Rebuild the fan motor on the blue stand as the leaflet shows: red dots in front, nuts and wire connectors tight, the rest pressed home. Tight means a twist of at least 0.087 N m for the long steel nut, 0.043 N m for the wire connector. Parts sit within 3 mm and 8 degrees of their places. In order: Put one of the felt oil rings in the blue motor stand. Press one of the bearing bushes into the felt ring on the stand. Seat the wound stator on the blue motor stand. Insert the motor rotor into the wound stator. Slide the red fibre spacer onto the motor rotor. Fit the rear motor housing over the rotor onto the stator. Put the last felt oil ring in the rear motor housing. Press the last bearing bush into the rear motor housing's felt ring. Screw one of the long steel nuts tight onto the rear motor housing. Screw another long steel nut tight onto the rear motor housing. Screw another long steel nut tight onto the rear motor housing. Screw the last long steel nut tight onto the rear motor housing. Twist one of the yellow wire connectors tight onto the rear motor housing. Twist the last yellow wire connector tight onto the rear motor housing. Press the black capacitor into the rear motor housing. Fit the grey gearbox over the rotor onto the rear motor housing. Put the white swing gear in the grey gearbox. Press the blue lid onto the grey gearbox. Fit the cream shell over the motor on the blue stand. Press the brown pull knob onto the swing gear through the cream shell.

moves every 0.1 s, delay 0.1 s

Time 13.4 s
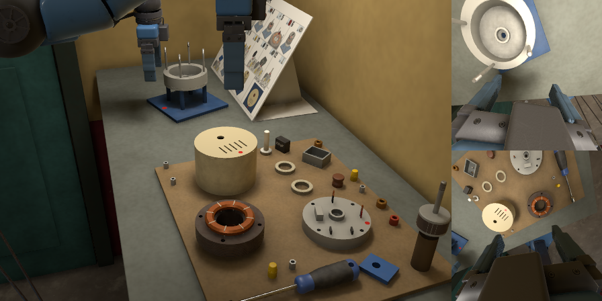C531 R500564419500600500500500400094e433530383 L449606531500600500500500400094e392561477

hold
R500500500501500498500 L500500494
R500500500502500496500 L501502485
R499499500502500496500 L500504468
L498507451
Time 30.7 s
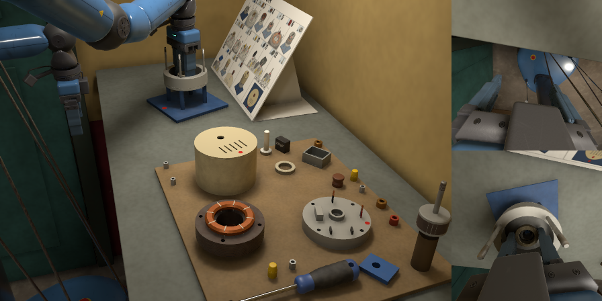C531 R468614546500600500560500420043e437558473 L398635514500600500528500404094e321572496

hold
R500502499
R500505499
R500506499
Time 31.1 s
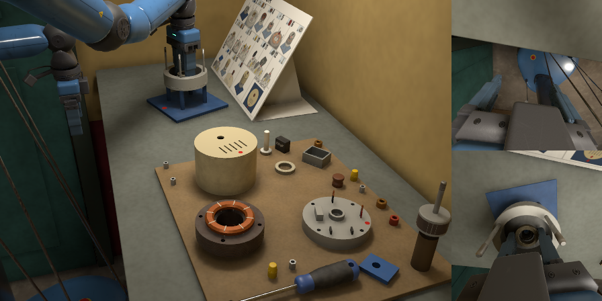C531 R468614546500600500560500420043e437559472 L398635514500600500528500404094e321572496

R500506499
R500505499
R501504499500500499500
R501505499
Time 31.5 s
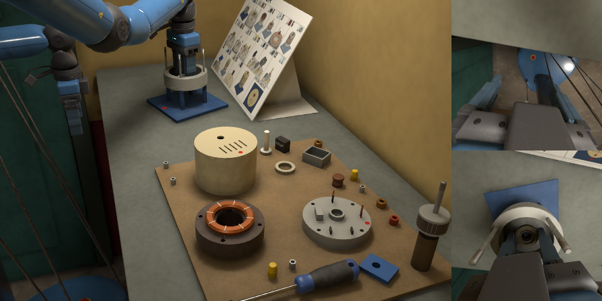C531 R468616546500600500560500420043e437559472 L398635514500600500528500404094e321572496

hold
hold
R500502499499500501514
R500501500500500501508
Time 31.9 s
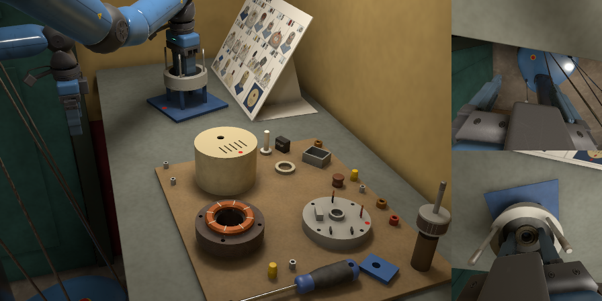C531 R468616546501600501560500420043e436560472 L398635514500600500528500404094e321572496

R500500500
hold
hold
hold
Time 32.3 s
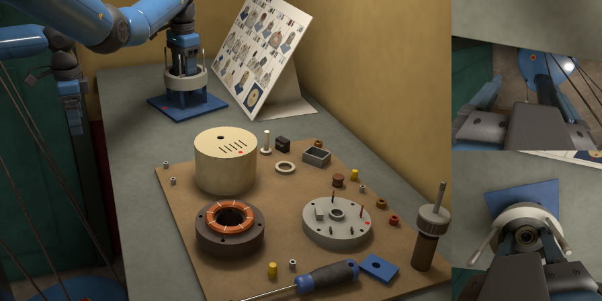C531 R468617545500600501560501420051e436560472 L398635514500600500528500404094e321572496

hold
hold
R500491500
R501480500
R505463498500501500500
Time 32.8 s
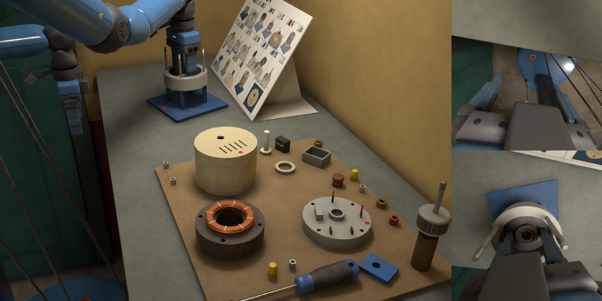C531 R468614546500600501560501420051e437560472 L398635514500600500528500404094e321572496

R512451495500502499484
R526452490501503499500
R539459484501504499500
R550469478502505499500
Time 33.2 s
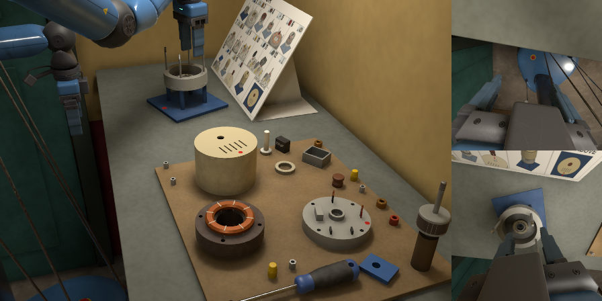C531 R474597543501600502558501418051e440557472 L398635514500600500528500404094e321572496

R555480473502505498500
R556489470502505498500
R554495467502506498500
R552501465502506497500
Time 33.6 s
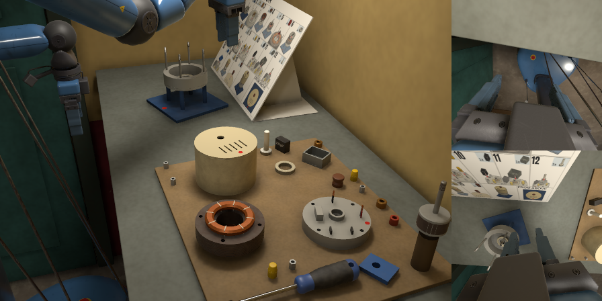C531 R501586531504600506550503414035e452554468 L399635514500600500528500404094e321572496

R551504463502506497500
R549506459502506497500
R546508456502506496500
R544510453501506496500
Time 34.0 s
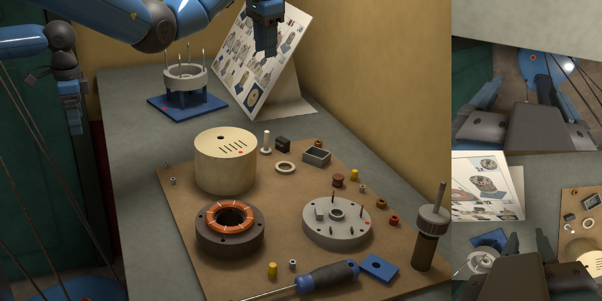C531 R520588516508599508543504410035e462555458 L398635514500600500528500404094e321572496

R542511452501506496500
R540512450501506497500
R538514450501506497500
R536516448501506496500
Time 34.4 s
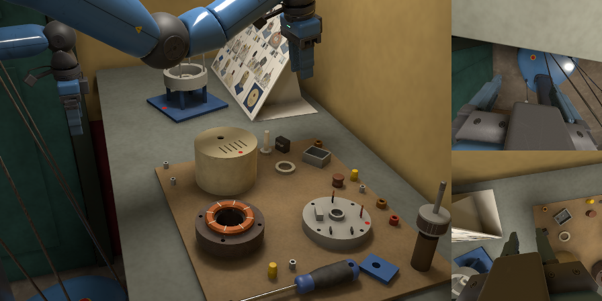C531 R542594492514599509534504406035e468558447 L398635514500600500528500404094e321572496

R534517447500506496500
R532518446500506496500
R529519445500505496500
R525519444500505496500
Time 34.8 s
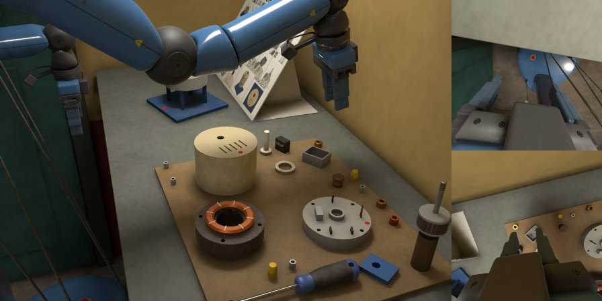C531 R557602468520598509526503403035e473561435 L399635514500600500528500404094e321572496

R521519444499506496500
R519522443499506496500
R517524444499505497500
R515526447499505497500
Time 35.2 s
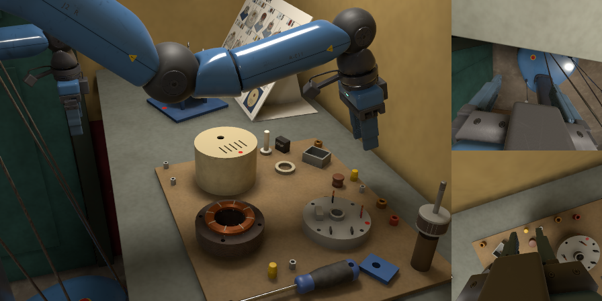C531 R567611443526596506518501402035e474564423 L398635514500600500528500404094e321572496

R513527453499505497500
R509524468499503498500
R504518484
R501509495500501499500
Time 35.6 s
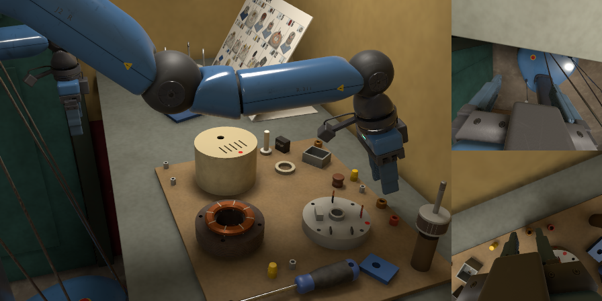C531 R572622426529596504512500401035e475564414 L399635514500600500528500404094e321572496

R500502500
hold
hold
R502509501
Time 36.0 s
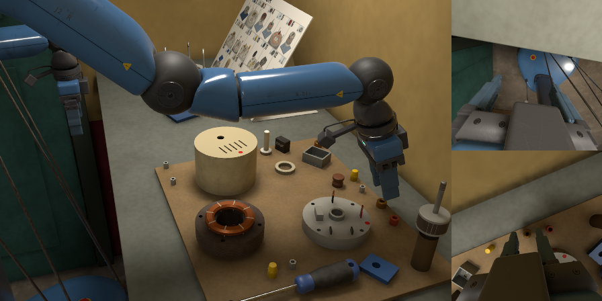C531 R572624425530595503511500401035e475565414 L398635514500600500528500404094e321572496

R504517502
R503515502
R501509501500500500476
R499505500
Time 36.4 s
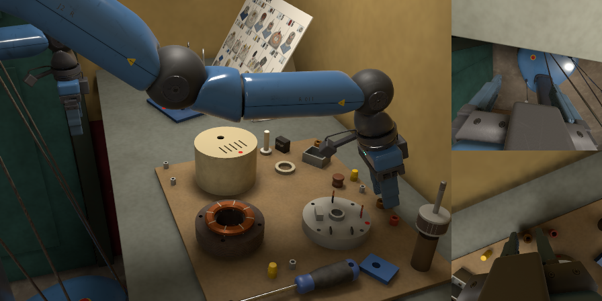C531 R573629426529596503511500401035e477562414 L399635514500600500528500404094e321572496

R499501500
hold
hold
hold
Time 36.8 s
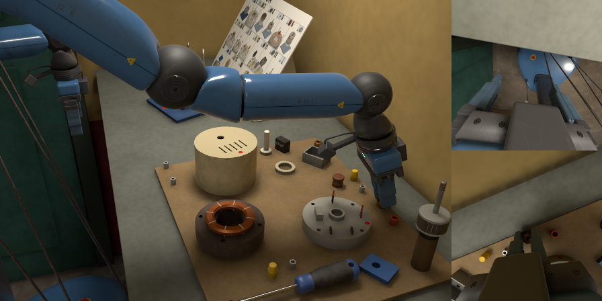C531 R573630426530595503511500401018e477562414 L398635514500600500528500404094e321572496

hold
R500500500500500500493
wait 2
R498492503500499500500
R494482509500497500500
R484474523500494500500
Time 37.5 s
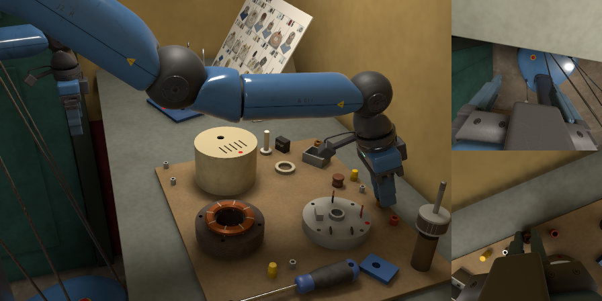C531 R573629426530595504512500401018e477563414 L399635514500600500528500404094e321572496

R475470535500490500500
R469470544499488500500
R467470549500487501500
R465473550500486501500
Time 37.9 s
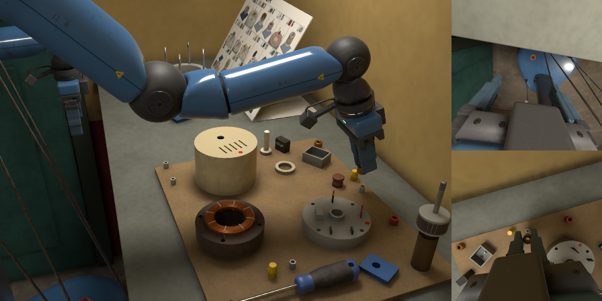C531 R565618437530595507523500403018e468571419 L399635514500600500528500404094e321572496

R463476549500485501500
R461479548500485501500
R460480549500486501500
R461481551500486501500
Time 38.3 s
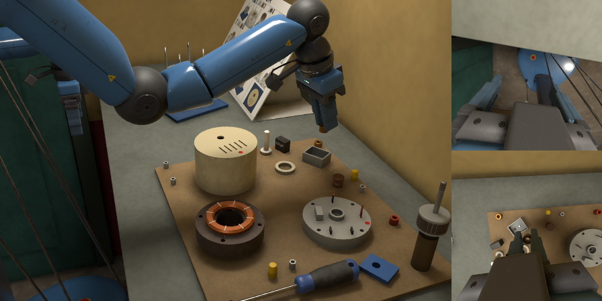C531 R546606461527595513546499411018e460575426 L399635514500600500528500404094e321572496

R462482553500485500500
R462483553500485500500
R462483552500485501500
R461482550501485501500
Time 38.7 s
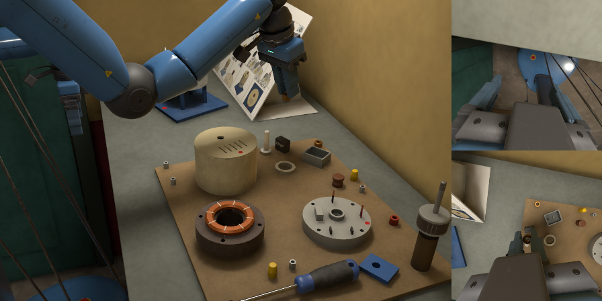C531 R529598484523596518564499423018e454576435 L398635514500600500528500404094e321572496

R458483549501485501500
R457485548500485500500
R456486548500484500500
R455490548500484501500
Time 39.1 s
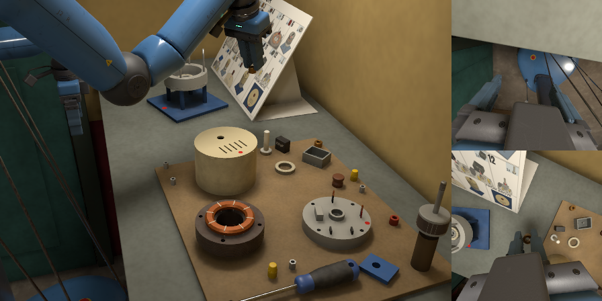C531 R510590506518596523580499440018e450574445 L399635514500600500528500404094e321572496

R455495549500484501500
R454498549501484500500
R454501547501485500500
R456507545500485500500
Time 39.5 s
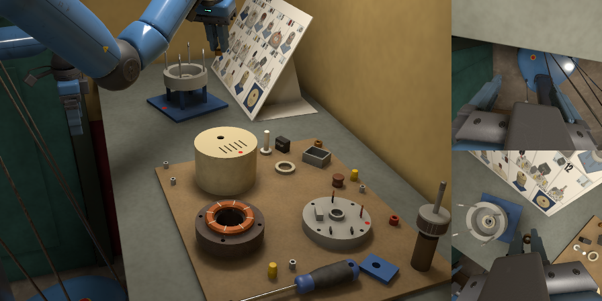C531 R490588527512596527592500461018e443571455 L398635514500600500528500404094e321572496

R459516542500485500500
R467530534501488500500
R477541523501492500500
R489537511501495500500
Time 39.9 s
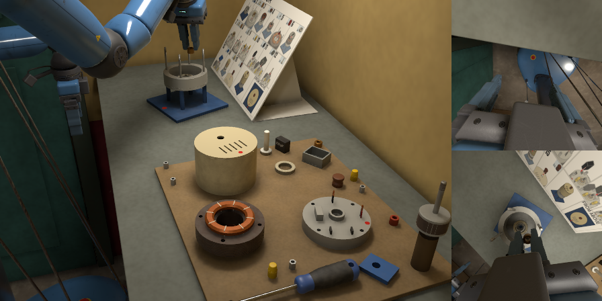C531 R472595545506596528598499482018e436569462 L398635514500600500528500404094e321572496

R498525503
R501513500
hold
hold
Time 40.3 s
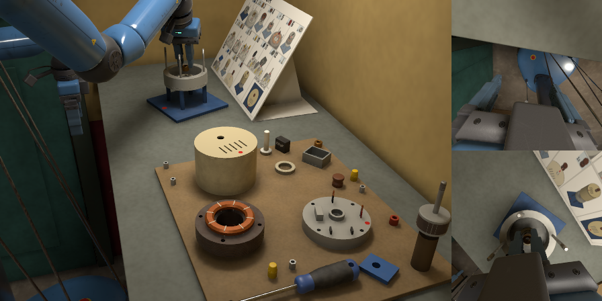C531 R469607549504596529599500486018e434571461 L399635514500600500528500404094e321572496

hold
R500501499
R500503498
R499505498500500501500
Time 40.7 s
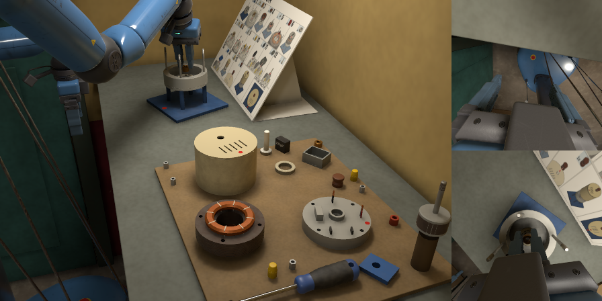C531 R469607549505596529599500486018e434571461 L398635514500600500528500404094e321572496

R499505498
R499505499
R499505500
R499505500
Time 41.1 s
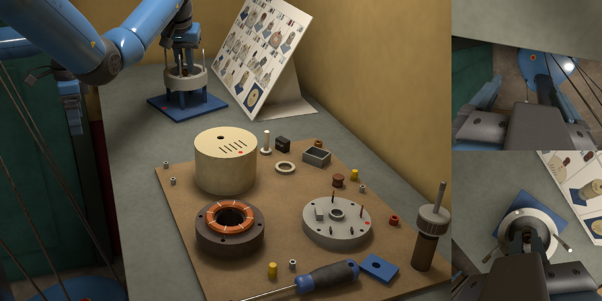C531 R468610548504596529599500486018e433572460 L398635514500600500528500404094e321572496

R500505500
R500506500
R500506500
R500506500
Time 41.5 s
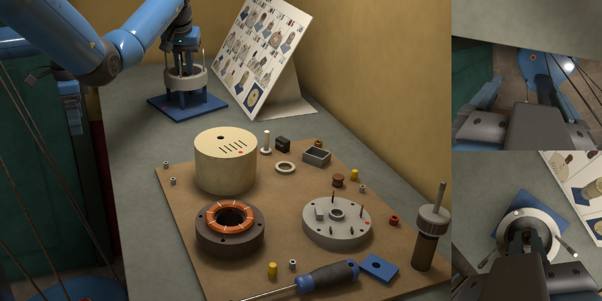C531 R468612548504596529599500486018e433572460 L398635514500600500528500404094e321572496

R499504500
R499504499
hold
R500500500500500500500
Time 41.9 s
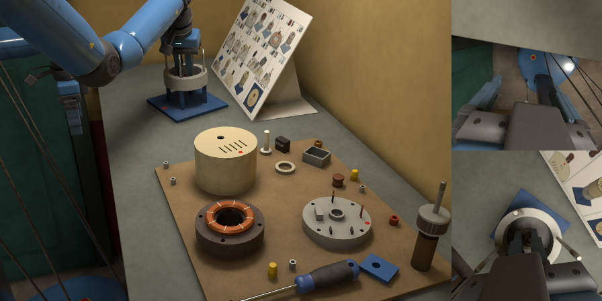C531 R468613548504595530599500486018e433572459 L398635514500600500528500404094e321572496

hold
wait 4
R500501500500500500515
R499501499499500500509
hold
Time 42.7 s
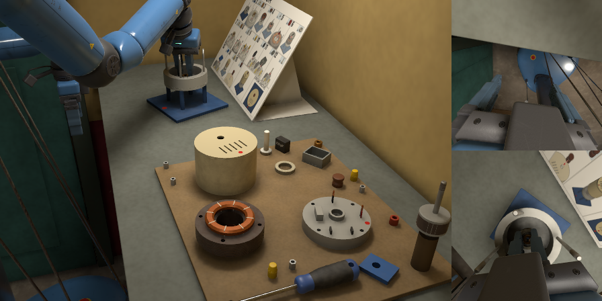C531 R468613548504595530599500486018e433573459 L398635514500600500528500404094e321572496

R499501500500500501500
hold
R499501500500500500500
hold
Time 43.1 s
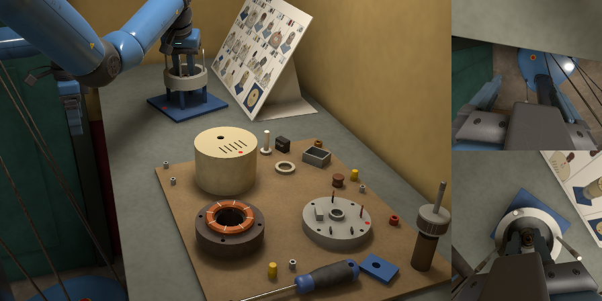C531 R468613548504596529599500486027e433573459 L398635514500600500528500404094e321572496

hold
R499499500 L500498500
R499493500e500492500 L500492500e500492500
R500484500e500483500 L500484500e500483500
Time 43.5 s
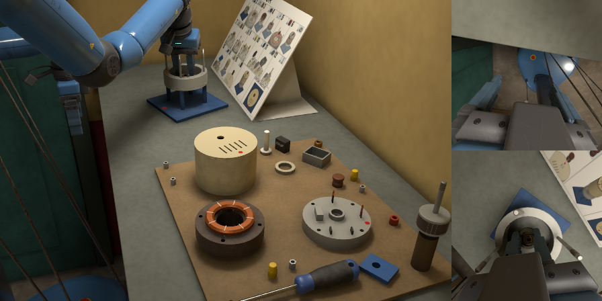C531 R468613548504596529599500486027e433573459 L398635514500600500528500404094e321572496

R501477500e501478500 L500478500e500479500
R500474499e501478501 L500474500e500479500
R500474500e500478501 L500474500e500479500
R500477500e500479501 L500478500e500479500
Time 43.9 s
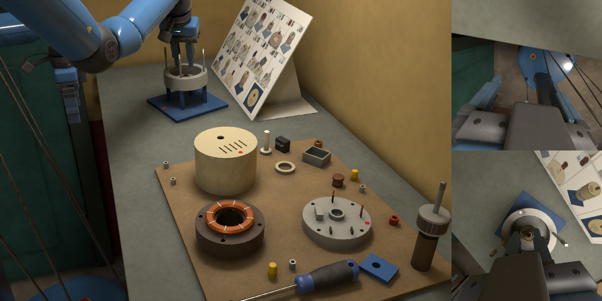C531 R468606548504596529599500486027e433564460 L398627514500600500528500404094e321564496

R500479500e500479500 L500480500e500479500
R500482500e500479500 L500483500e500479500
R500489500e500483499 L500489500e500482500
R500496500
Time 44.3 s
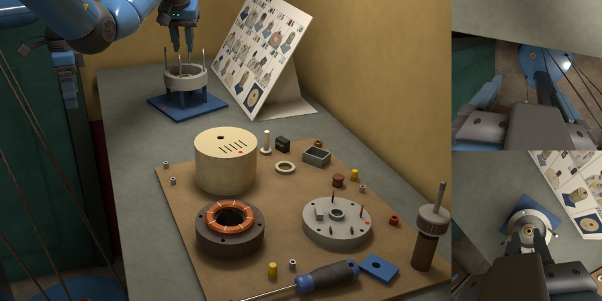C531 R468596548504596529599500486027e433555460 L399617514500600500528500404094e321554496

L500499500
hold
hold
hold
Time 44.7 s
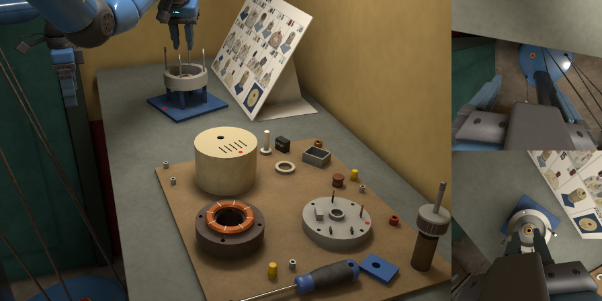C531 R468594548504596529599500486027e433553459 L399615514500600500528500404094e321552496

R502492497500501500500
R506484492499503500473
R515482478499508501500
R524484462498513502500
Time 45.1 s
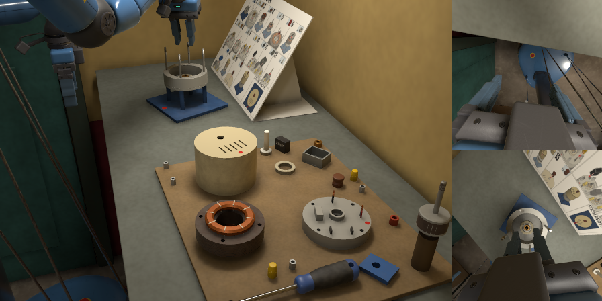C531 R470589545505596528598500483027e433553459 L398615514500600500528500404094e321552496

R528490449497516502500
R529497443497517502500
R527503441497518503500
R525506441497519503500
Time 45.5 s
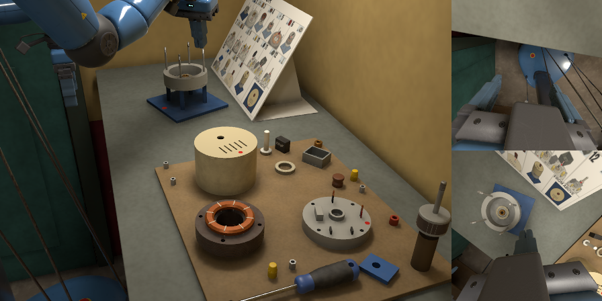C531 R483586523508597524591503459000e436558449 L399615514500600500528500404094e321552496

R522508441497519502500
R520511441496518502500
R519512440497518503500
R517511438497519503500
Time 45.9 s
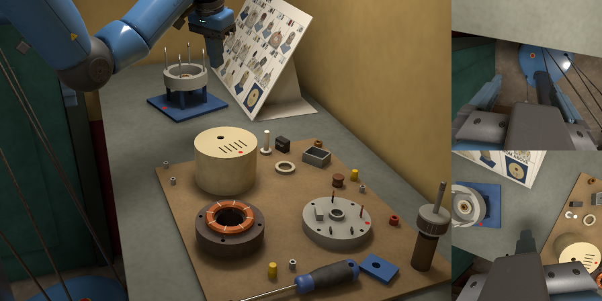C531 R492590497510598517576504435000e436565436 L399615514500600500528500404094e321552496

R515511438497519503500
R513511439497519503500
R510512440497519503500
R508513440497519503500
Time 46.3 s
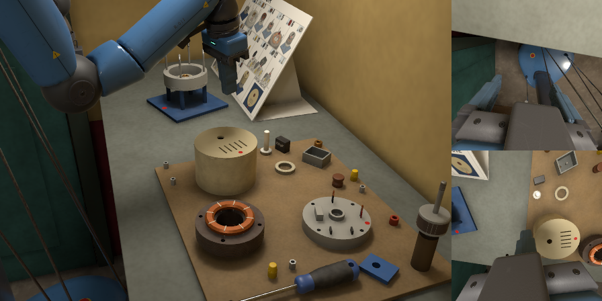C531 R499595470509599511554504416000e434569424 L399615514500600500528500404094e321552496

R505514440498520503500
R503515440498520503500
R502515439498520503500
R501515439498520503500
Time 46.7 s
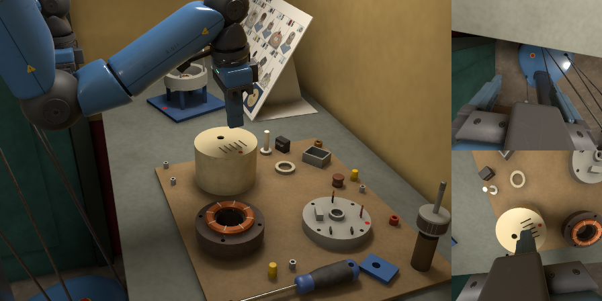C531 R501600447507600506530504405000e429572414 L399615514500600500528500404094e321552496

R498517440498520503500
R496520441497520503500
R493523444498520504500
R492523450498518503500
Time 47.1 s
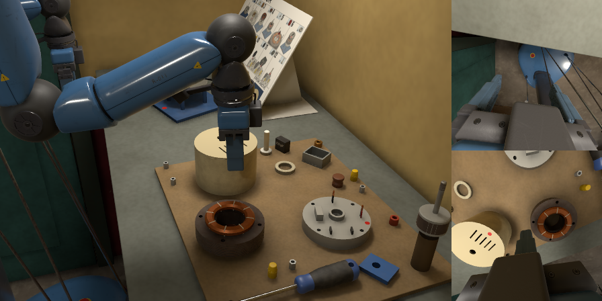C531 R501609417503600502496502400000e423573408 L399615514500600500528500404094e321552496

R494519465498513502500
R496514480499508501500
R498508491
hold
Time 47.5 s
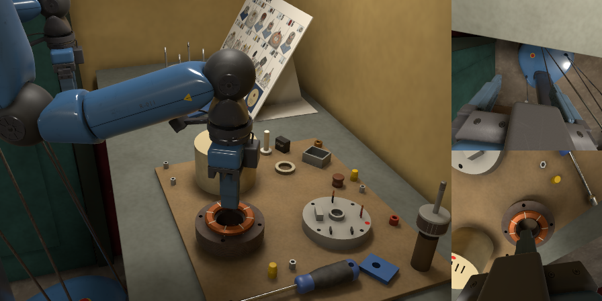C531 R498617403500600501478501402000e420574406 L399615514500600500528500404094e321552496

hold
hold
R500505500499501500500
R499512500
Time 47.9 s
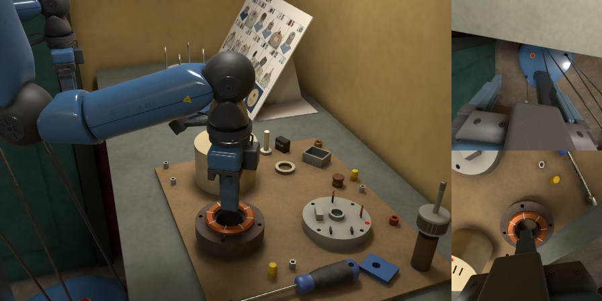C531 R498617403500600500478500402000e420574406 L399615514500600500528500404094e321552496

R499515499
R500516499
R500515500
R500514500
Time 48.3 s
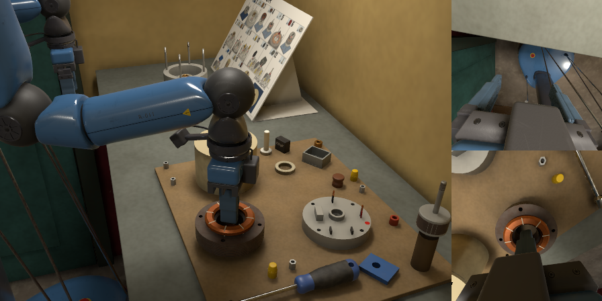C531 R498624403500600500478500403000e419574406 L399615514500600500528500404094e321552496

R500512500
R500509500500500500540
R500506500
hold
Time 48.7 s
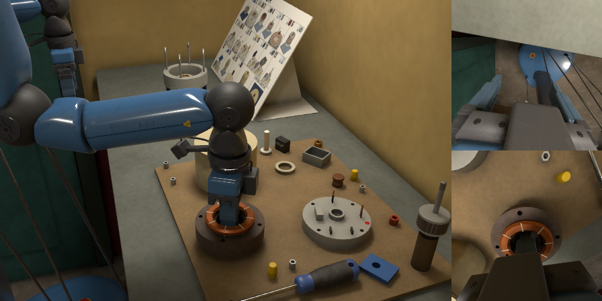C531 R498629403500600500478500403000e418574406 L399615514500600500528500404094e321552496

hold
R500500500
hold
hold
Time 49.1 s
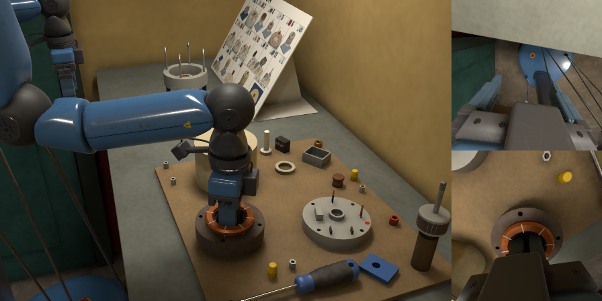C531 R498629403500600500478500403015e418574406 L399615514500600500528500404094e321552496

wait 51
R500499499
R500492499
R501483500
R507467504500498500500
R512455510500495499500
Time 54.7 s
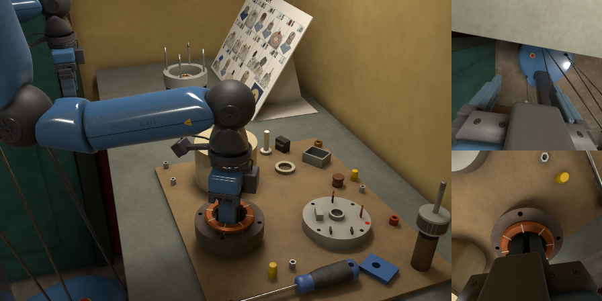C531 R498626403499600500478500402016e418574406 L399615514500600500528500404094e321552496

R520455520500491499500
R525460529500488500500
R528466535500486499500
R528471538500485499500
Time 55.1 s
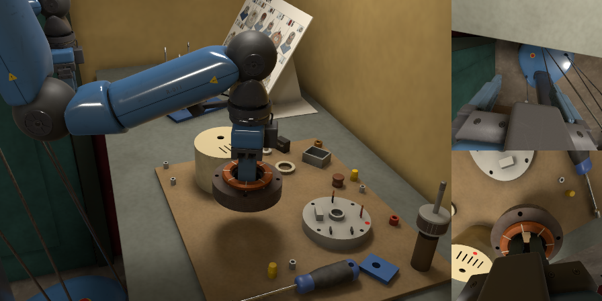C531 R506612411499600500490500400016e428572407 L399615514500600500528500404094e321552496

R525476541500485499500
R522478544500485499500
R519479546500485499500
R517479547501485499500
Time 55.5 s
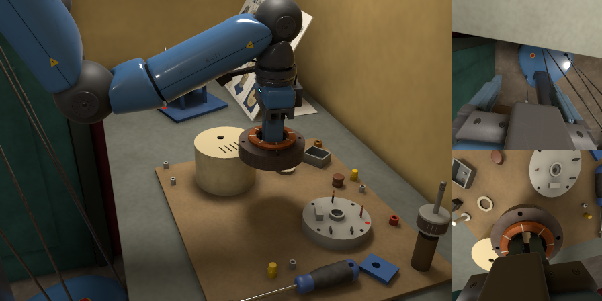C531 R517604429500600499513499401016e442568413 L399615514500600500528500404094e321552496

R513480548501484500500 L498500500
R509481549500485500500
R505483550500485500500
R502485549501485499500
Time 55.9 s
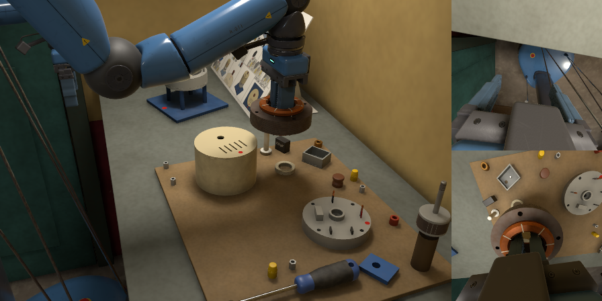C531 R524598453499600499539499408016e452562423 L399615514500600500528500404094e321552496

R499485549501486499500
R495485549500486500500
R491485548500486500500
R488486548501486499500
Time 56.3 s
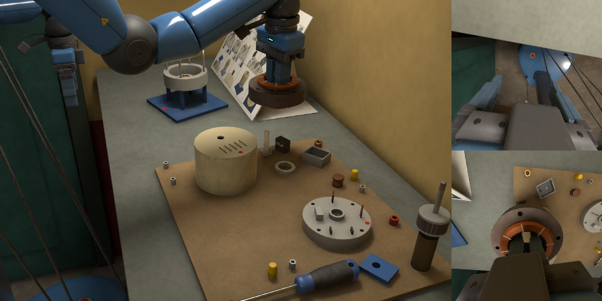C531 R523594475499600499559500419016e456556434 L399615514500600500528500404094e321552496

R486486548501486499500
R483486549500487500500
R479486548500487500500
R476487547501487500500
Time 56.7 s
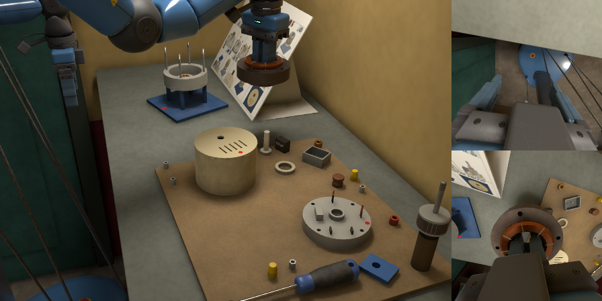C531 R516591496499600499574500433016e456550445 L399615514500600500528500404094e321552496

R472488544501487500500
R469488542500487500500
R467488539500487500500
R466488538501487499500
